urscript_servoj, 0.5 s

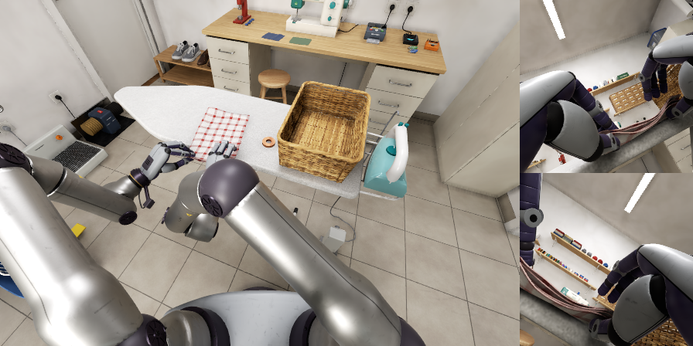R joints -55 73 95 60 -101 -31, 524 111 912, 89 -22 -41, 40 -9 91, 32, tips 17 26 137, 25 76 138, 5 75 138, -14 75 134. L joints 31 42 129 -78 -83 1, 529 232 903, 58 -67 -46, -39 27 -88, 0, tips 16 -39 138, 23 -55 138, 5 -56 139, -12 -53 134. Camera 44 0 1436, 61 0 -79, -1 -100 0
servoj([-0.9558, 1.2814, 1.6599, 1.0549, -1.7688, -0.5435]) # right
rq_move(177) # right
set_thumb([0.017, 0.026, 0.137]) # right
set_index([0.025, 0.076, 0.138]) # right
set_middle([0.005, 0.075, 0.138]) # right
set_ring([-0.014, 0.075, 0.134]) # right
servoj([0.5435, 0.7248, 2.2555, -1.3564, -1.4519, 0.0203]) # left
rq_move(255) # left
set_thumb([0.016, -0.039, 0.138]) # left
set_index([0.023, -0.055, 0.138]) # left
set_middle([0.005, -0.056, 0.139]) # left
set_ring([-0.012, -0.053, 0.134]) # left

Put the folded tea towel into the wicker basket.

rq_move(211) # right
set_thumb([0.017, 0.034, 0.137]) # right
set_index([0.024, 0.068, 0.138]) # right
set_middle([0.005, 0.066, 0.138]) # right
set_ring([-0.014, 0.065, 0.134]) # right
set_thumb([0.022, -0.084, 0.115]) # left
set_index([0.021, -0.029, 0.125]) # left
set_middle([0.005, -0.040, 0.131]) # left
set_ring([-0.011, -0.053, 0.133]) # left
